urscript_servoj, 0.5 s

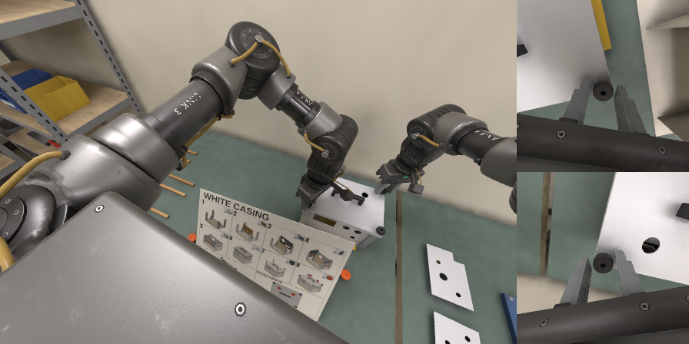R joints 91 4 -119 48 -68 20 104, 658 -158 156, 0 0 -100, -55 83 0, 32. L joints 99 2 -122 98 -57 5 -108, 480 52 156, 0 0 -100, -93 37 1, 32. Torso joints 885. Base. Camera 117 37 725, 54 31 -78, 49 -87 0
servoj([1.5809, 0.0685, -2.0792, 0.8313, -1.1890, 0.3406, 1.8094]) # right
rq_move(180) # right
servoj([1.7317, 0.0395, -2.1361, 1.7076, -0.9997, 0.0916, -1.8790]) # left
rq_move(181) # left
set_torso([0.885])
set_base([0.000, 0.000, 0.0000])

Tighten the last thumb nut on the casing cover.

servoj([1.6412, 0.0492, -2.2739, 0.9146, -1.0249, 0.4631, 0.7171]) # right
servoj([1.6357, 0.0845, -1.9825, 1.6809, -1.1634, 0.0242, -0.7018]) # left
set_torso([0.886])
set_base([0.000, 0.000, 0.0003])
